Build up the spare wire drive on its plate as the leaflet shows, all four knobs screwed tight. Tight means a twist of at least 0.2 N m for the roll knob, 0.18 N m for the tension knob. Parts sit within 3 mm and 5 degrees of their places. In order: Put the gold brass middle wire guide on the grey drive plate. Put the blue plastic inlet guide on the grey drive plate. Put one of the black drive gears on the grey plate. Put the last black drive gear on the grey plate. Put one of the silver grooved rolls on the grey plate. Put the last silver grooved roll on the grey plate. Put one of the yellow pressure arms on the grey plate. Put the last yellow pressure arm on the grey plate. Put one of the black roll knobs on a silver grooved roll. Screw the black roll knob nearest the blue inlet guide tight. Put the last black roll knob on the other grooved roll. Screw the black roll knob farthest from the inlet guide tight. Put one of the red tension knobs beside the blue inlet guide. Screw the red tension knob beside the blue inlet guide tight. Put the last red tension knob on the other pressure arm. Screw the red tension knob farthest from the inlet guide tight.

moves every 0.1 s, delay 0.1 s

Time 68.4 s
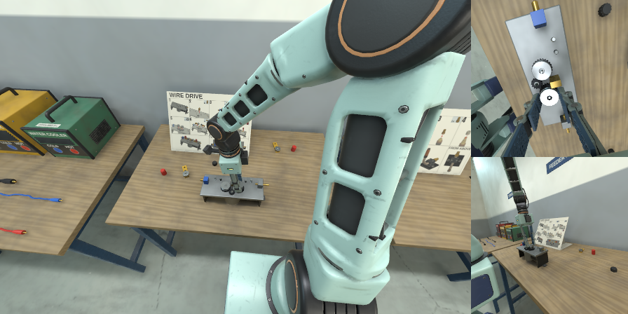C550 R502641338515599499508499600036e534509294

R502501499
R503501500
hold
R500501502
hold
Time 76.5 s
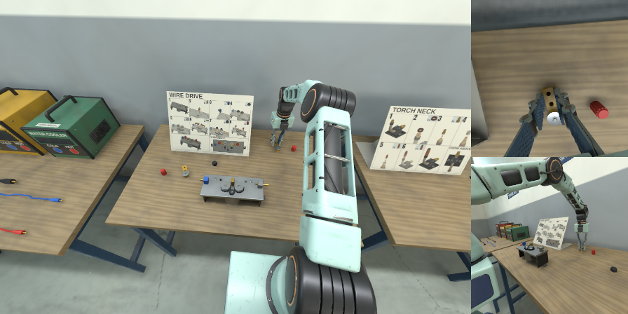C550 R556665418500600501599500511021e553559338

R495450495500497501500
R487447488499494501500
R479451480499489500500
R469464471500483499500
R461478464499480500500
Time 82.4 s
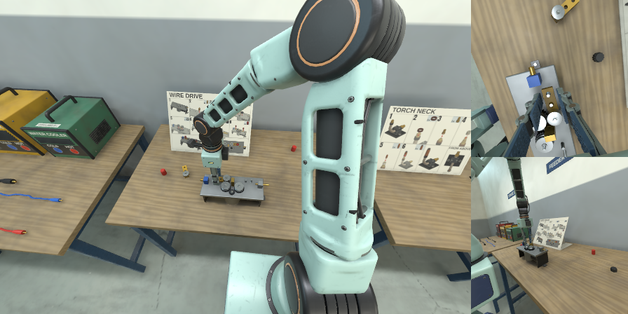C550 R481647348500600500508500600032e530517307

R500484500500501500500
R493476505500506500500
R480473514500515500500
R467478522500524500510
R458492527499531500500
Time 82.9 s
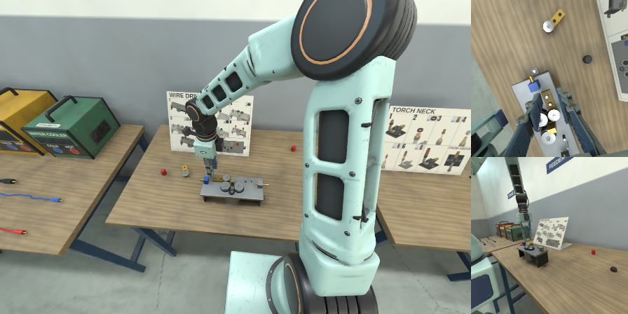C550 R475636352499600501524499597032e530515304

R454505530499535500500
R453512531500535500500
R453515531501535500500
R453519531501535500500
R458527528501532500500
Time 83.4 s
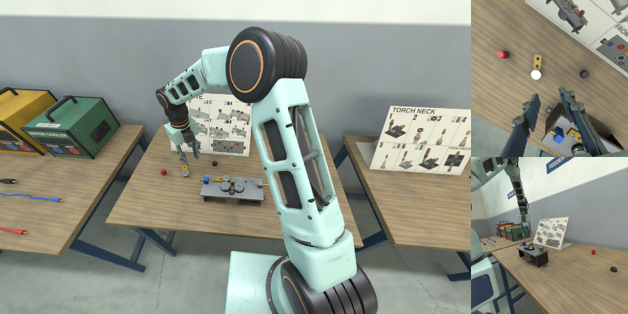C550 R450640369500600499578500563042e511529316

R469539521501524501500
R481542513502515501500
R492535506
R498522501501501501500
R501510500
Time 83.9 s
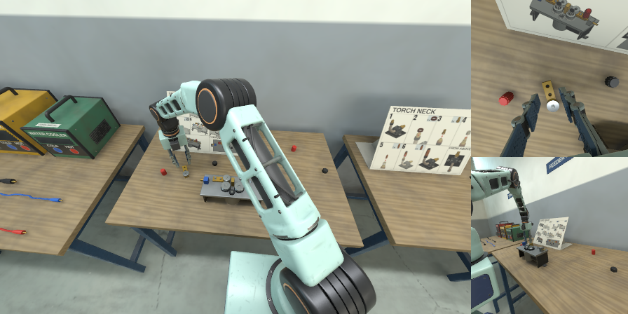C550 R438658376500600500594500535042e495548323

hold
hold
hold
R498507501
R497515501500499500500
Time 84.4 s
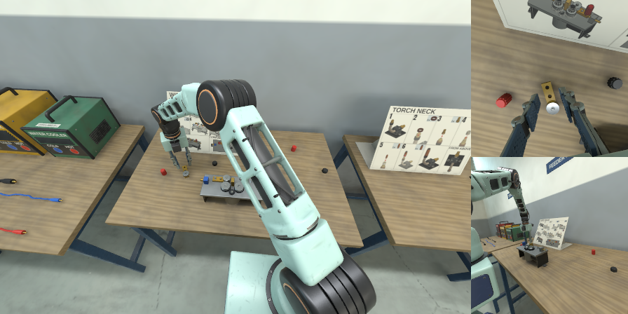C550 R438660376500600500594500535042e495549324

R498520500
R499518500
R500509500
R500503500
hold
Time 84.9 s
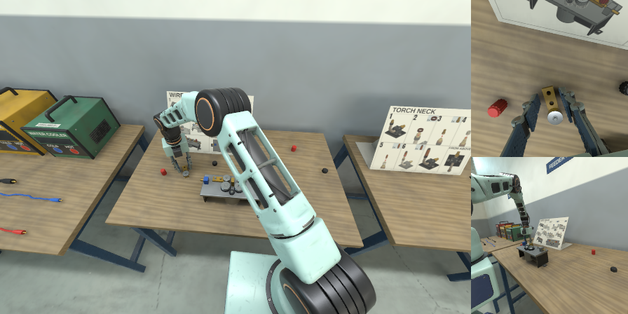C550 R437668377500600500593500536042e493554325

R500500500500500500460
R500500500500500500460
R500500500500500500460
hold
hold
hold
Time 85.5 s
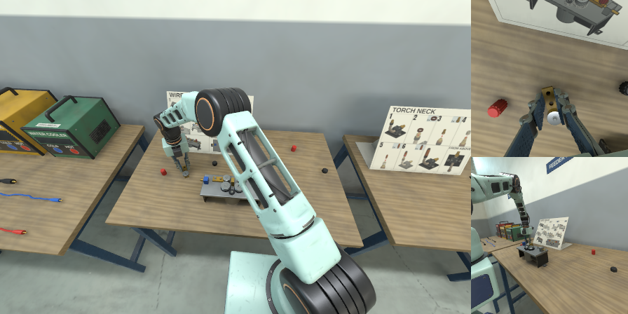C550 R437668377500600500593500536021e493554325

hold
hold
R500490500
R500478500
R502462500500501500500
R505451498500503500500e513473491
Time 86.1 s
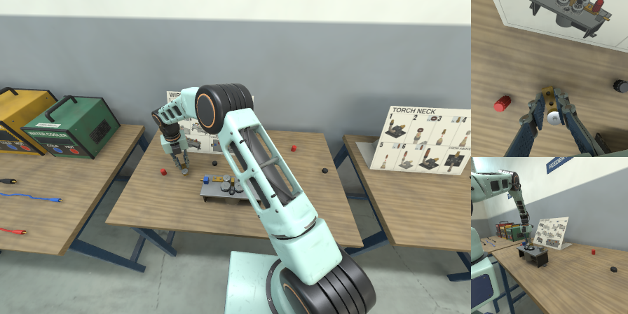C550 R437661376500600500593500536021e494551324

R513447495500509500500
R522450491500517500500
R533463486499525499500
R540479483499530499500
R544490482499533500500
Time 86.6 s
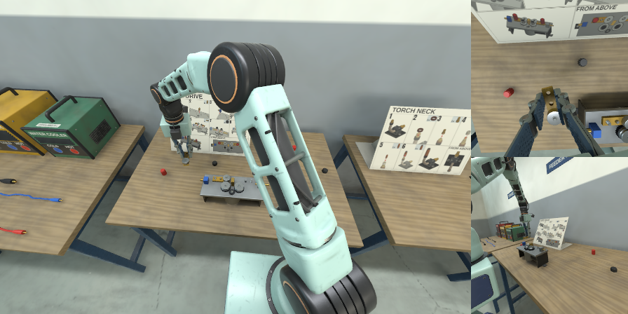C550 R449637372499600501600501505021e503532315

R545495481499534500500
R545497482499534499500
R544497482499534499500
R545497482499534499500
R546497481499534500500
